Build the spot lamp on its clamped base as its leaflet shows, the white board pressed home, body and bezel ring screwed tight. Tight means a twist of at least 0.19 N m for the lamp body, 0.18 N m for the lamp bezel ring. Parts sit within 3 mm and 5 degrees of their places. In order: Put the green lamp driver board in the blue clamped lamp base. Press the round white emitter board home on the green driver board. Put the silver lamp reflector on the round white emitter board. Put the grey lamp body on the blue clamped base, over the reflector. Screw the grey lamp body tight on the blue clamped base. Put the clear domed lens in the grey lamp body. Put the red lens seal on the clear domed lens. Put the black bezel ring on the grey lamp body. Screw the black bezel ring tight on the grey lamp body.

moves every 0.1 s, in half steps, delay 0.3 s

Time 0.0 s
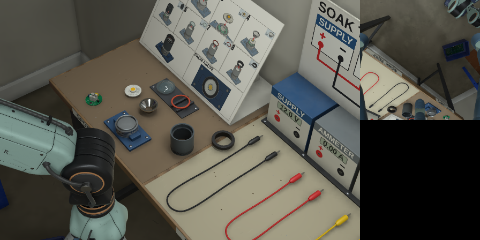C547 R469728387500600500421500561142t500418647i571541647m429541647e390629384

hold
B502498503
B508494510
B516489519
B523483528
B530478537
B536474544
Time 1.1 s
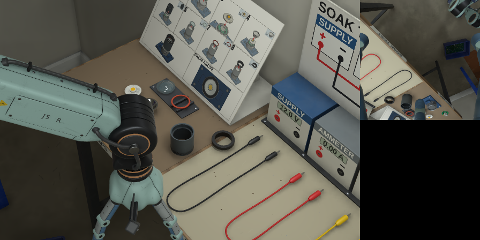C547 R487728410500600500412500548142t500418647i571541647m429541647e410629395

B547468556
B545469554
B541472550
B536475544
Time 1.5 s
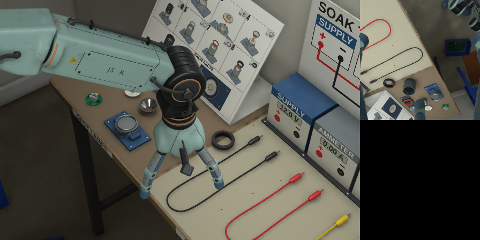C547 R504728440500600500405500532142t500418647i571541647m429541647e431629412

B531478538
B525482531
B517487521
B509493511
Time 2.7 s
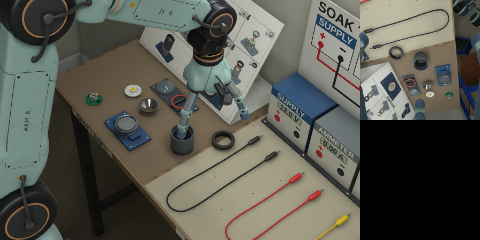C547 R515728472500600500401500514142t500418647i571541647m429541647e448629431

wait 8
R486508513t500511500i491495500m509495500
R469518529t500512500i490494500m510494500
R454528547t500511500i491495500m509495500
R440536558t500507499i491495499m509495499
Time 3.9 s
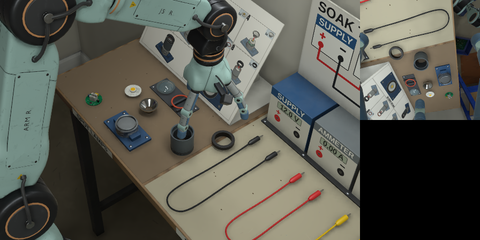C547 R515729473500600500401500514142t500418647i571541647m429541647e448629432

R429542567t500506500i491495500m509495500
R423546574502502501500t500505500i491495500m509495500
R423548574t500506500i490494500m510494500
R421548574t500507500i490494500m510494500
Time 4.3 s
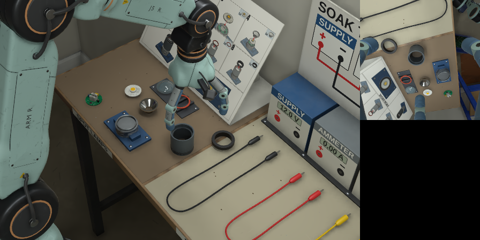C547 R504735484500600500401500514117t500433647i557533647m443533647e446630435

R419548573t500508500i490494500m510494500
R422548572t500508500i490494500m510494500
R423548574t500508500i490494500m510494500
R426546573t500508500i489494500m511494500
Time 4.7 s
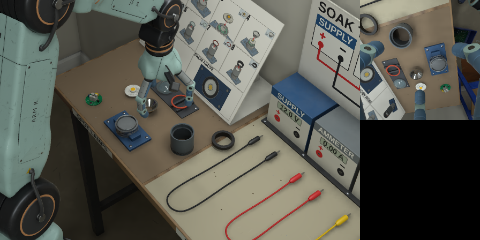C547 R487746500501600500401501515094t500441647i546526647m454526647e445633444

R424548572502502501500t500508500i489494500m511494500
R423548574t500511500i489494500m511494500
R423550574t500512500i490494500m510494500
R421550574t500512500i495497500m505497500
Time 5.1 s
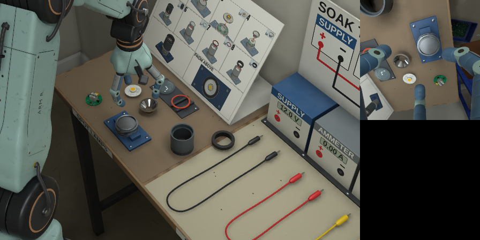C547 R470756516501600500401501515069t500450647i534519647m466520647e443639456

R429548567t500512500i496498500m504498500
R440546560t500504499i498499499m503499499
R456538546501502502500t500508497i488493495m512493495
R468534533t500505500i499500500m500499500
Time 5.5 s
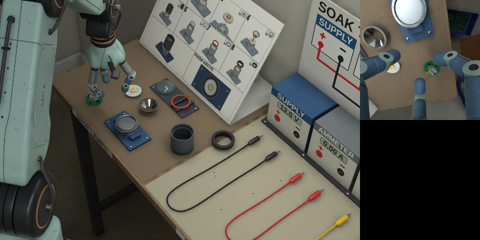C547 R453767532501600500401501516044t500465647i524514647m476514647e439648469

R483526518t500503501i502501501m498501501
R491518510t500502501
R496510505
Rt500501500
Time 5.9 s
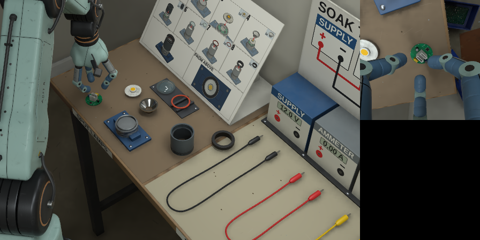C547 R444775541500600500401500517030t500473646i518511645m482510645e437655477

hold
R501500498
R501502498
R502512499500496500500
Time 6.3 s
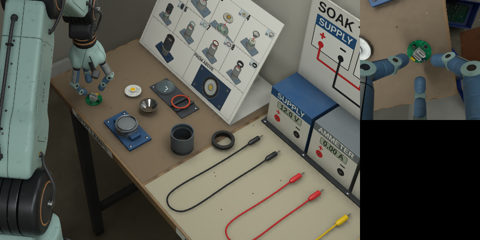C547 R443777542500600500401500517035t500474646i522513647m478513647e436656478

R505524497500494500500
R503530497500496500500
R500528500
R500522500
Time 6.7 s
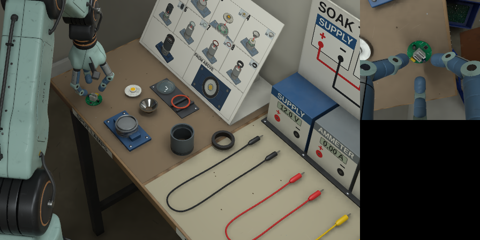C547 R443779541500600500401500515036t500474646i522513647m478513647e437657479

R500516500
R500510500
R500508500
hold
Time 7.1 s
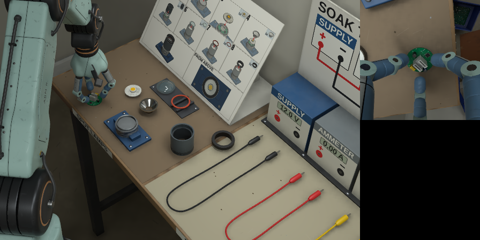C547 R443784541500600500401500514036t500474646i522513647m478513647e437660481

hold
hold
Rt500512500i490494500m510494500
hold
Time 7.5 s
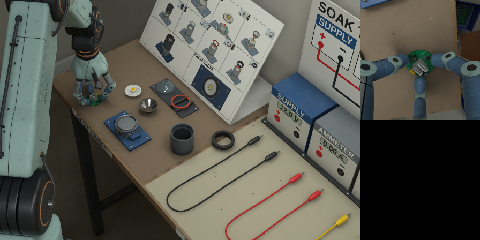C547 R443786541500600500401500514036t500474646i522513647m478513647e437660481

Rt500512500i489494500m511494500
Rt500503499i495497498m505497498
Rt500505497i492496495m508496495
Rt500508495i489493492m512493492
Rt500508496i489494494m511494494
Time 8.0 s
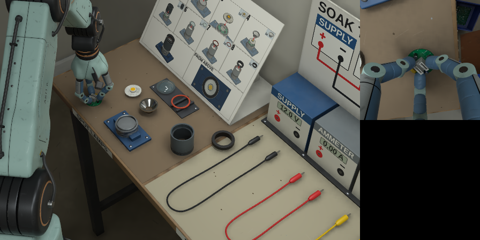C547 R443786541500600500401500514016t500485647i514508648m486508648e437660481

R498496499
R498490499i489496495
R500484500
R502480501
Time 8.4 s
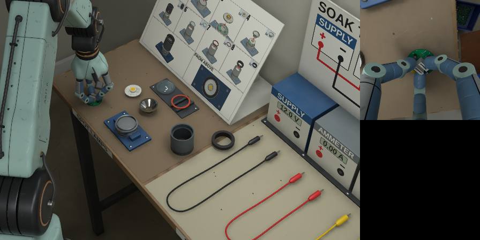C547 R443786541500600500401500514014t500486646i514507646m487507646e437660481

R502474501
R500478500
hold
R499498502
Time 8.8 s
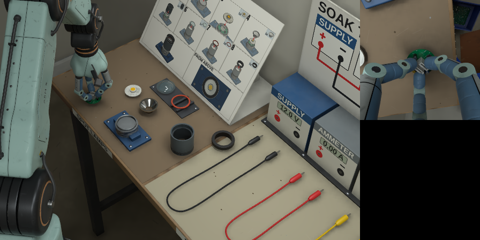C547 R443782541500600500401500514013t500487645i514508646m486507646e437658479

Rt500505498i489495495m511496495
hold
R504496493498502499500
R513492483498510499500
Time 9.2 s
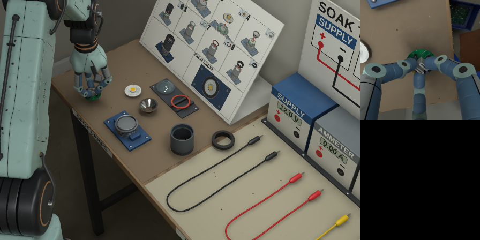C547 R443780541500600500401500514013t500487645i514508646m486507646e437657479

R527486470500518500500
R537480458500524500500i489495494m512497494
R543476452500526500500
R543476450500526500500
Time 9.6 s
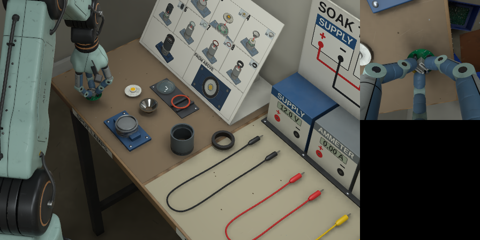C547 R445779539500600500402500519013t500487645i514508646m486507646e438655476

R546476448500526500500
R544476448498528499500
R544480448498528499500
R546488446498526499500
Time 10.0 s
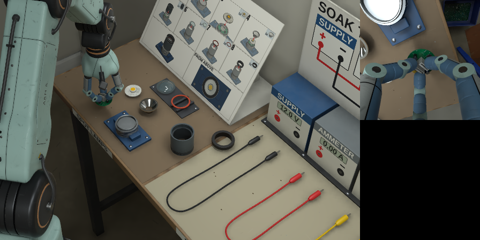C547 R455774528500600500407500538013t500487645i514508646m487507646e442647468

R540500455498522499500
R530512467500516500500
R518516480501510498500
R507514490499506498500
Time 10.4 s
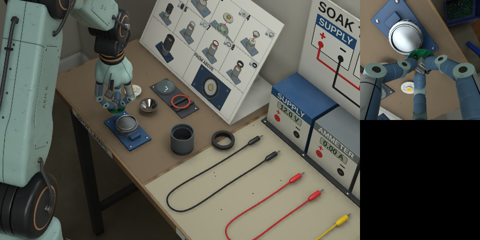C547 R464770517500600500417500556013t500487645i514508646m487507646e445643462

R503508497
hold
hold
hold
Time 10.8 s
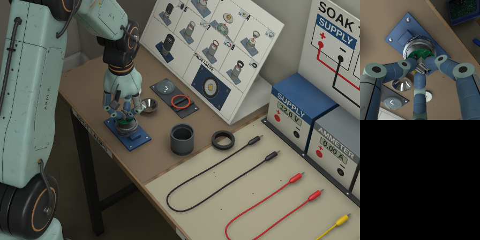C547 R468773513500600500421500561013t500487645i514508646m487507646e446643462

R502506501500502500500
R502512501t500504498i488495494m512498494
R502516501502502501500
R500514500
R500512500
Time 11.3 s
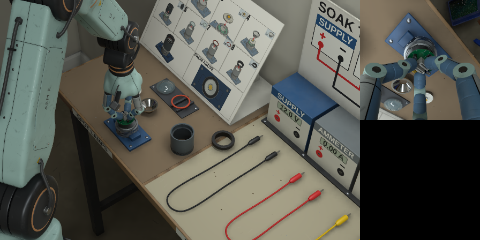C547 R468774513501600500422501562013t500487645i514508646m487507646e447644463

R500510500
R500508500
R500506500
R498504499
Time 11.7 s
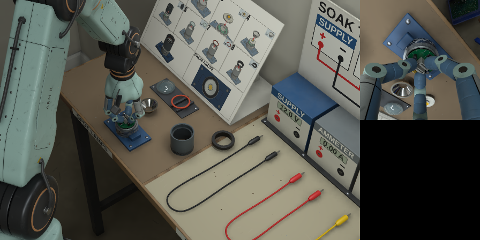C547 R468777513500600500422500563013t500487645i514508646m487508646e448645464

R498504499i487496494
hold
R500502500
hold
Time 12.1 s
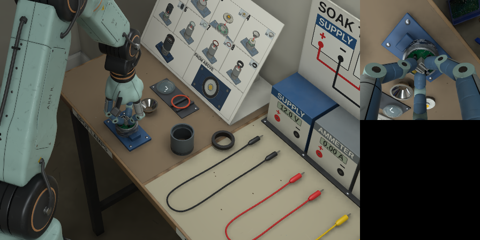C547 R468778513500600501422500563013t500487645i514507646m487508646e448646465

hold
Rt500502499i493498497m506499498
Rt500499500i499500500m501500500
Rt500498500i502501500m498501500
Rt500496500i503502500m497502500
Rt500497500
hold
R500496500
R500492500
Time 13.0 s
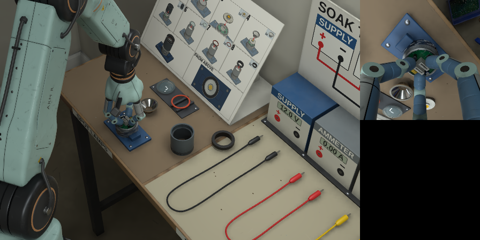C547 R468779513500600500422500563020t500483645i517509646m484509646e448646465

R500484500t500499500
R500474500t500498501
R500468500t500498501m499501500
R500468500t500498501
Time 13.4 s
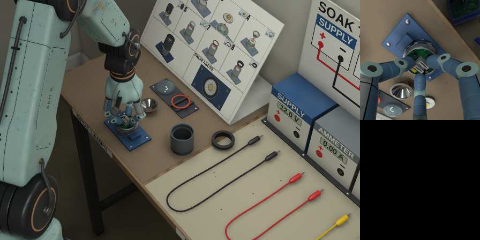C547 R468777513500600500422500563021t500482645i517509646m484509646e447645464

R500476500i500501500
hold
R500498500
hold
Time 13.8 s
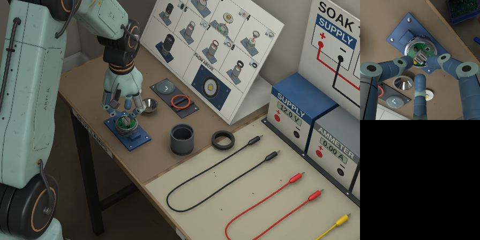C547 R468770513500600501422500563024t500480646i517510646m483510646e446642460

hold
Rt500496501i503501501m497502501
Rt500482505i516509505m484509505
Rt500461506i535520506m465520506
Rt500450501i546526500m454526501
Rt500456495i539523495m461522495
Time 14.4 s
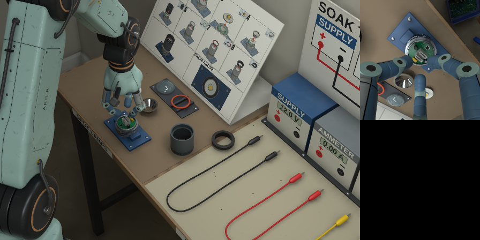C547 R468770513500600500422500563028t500478647i519511647m481511647e446642460

hold
hold
hold
hold
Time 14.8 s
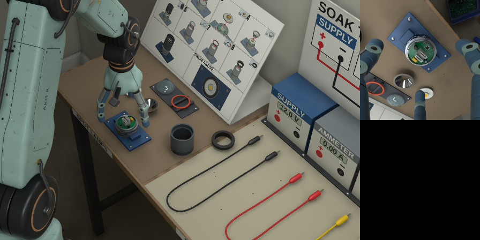C547 R468770513500600500422500563134t500424649i565537649m436537649e446642460

Ri501500500
hold
R501500513500498500500t500513500i490494500m511494500
R502502532500496500500
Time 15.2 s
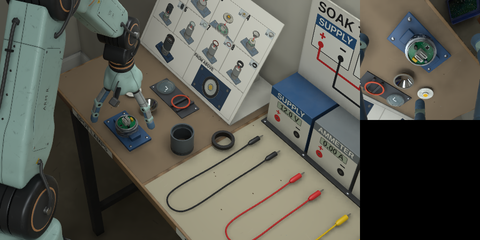C547 R468770513500600500422500563142t500418647i570541647m429541646e446642460

R501504554498492499500t500511500i491495500m510494500
R503504571500488500500t500507499i491495499m510494499
R502506582500486500500t500505500i491495500m510494500
R503508584500486500500t500505500i491495500m511494500
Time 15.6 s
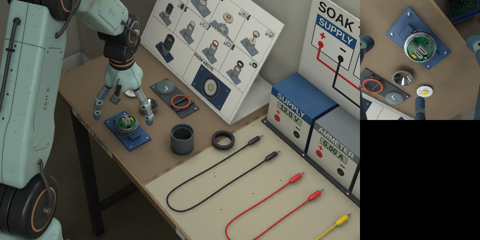C547 R468770518500600500421500561125t500430647i562536647m439535647e446645464

R504514582502486501500t500506500i490494500m511494500
R503524580502486501500t500507500i490494500m511494500
R501534565502488501500t500508500i490494500m511494499
R500540546502488501500t500508500i490494498m511494494
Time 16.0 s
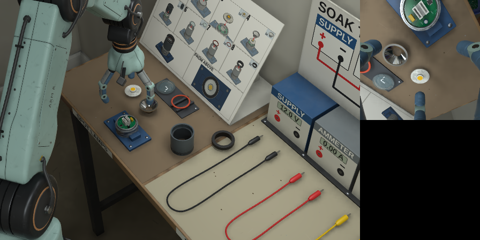C547 R469772535500600499415501552104t500436647i552530647m451528646e448654474

R501536527502488501500t500509500i490494494m510494491
R501526513502492501500t500509500i490494490m505497494
R499516504501494498500t500509499i495497494m503498495
Rt500512493i497498495m501499498
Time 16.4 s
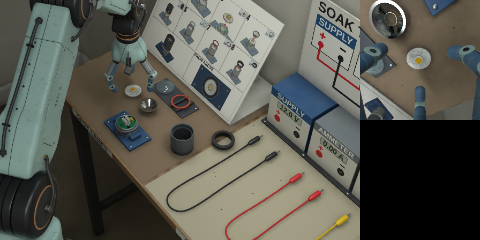C547 R469779548500600499410500543078t500446647i540523646m465521643e449665482

Rt500511491i499500500m500499500
Rt500508500i491495496m508495497
Rt500499501i499500499m500500499
R502508499t500502497i501500500m500501500
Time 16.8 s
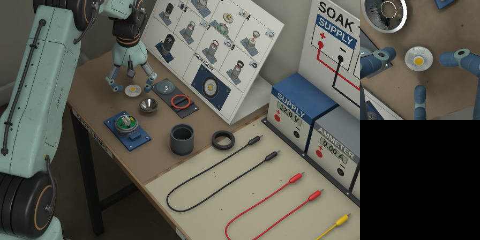C547 R469782549500600500408501540059t500460643i532518638m469518637e449666483

R504520499t500508494i494496497m506497497
R504528499t500501497i502501501m498501501
R502532499t500499498
R501528498
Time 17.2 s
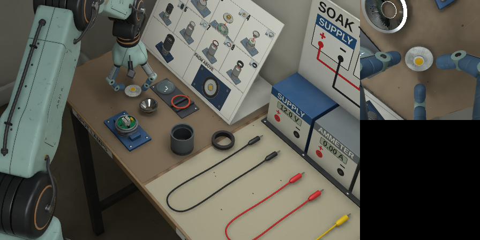C547 R469783549501600500408501540053t500464640i529517637m471517636e450667484

R500518500
R500512500i501501500
R498510499
R498510499m499501500
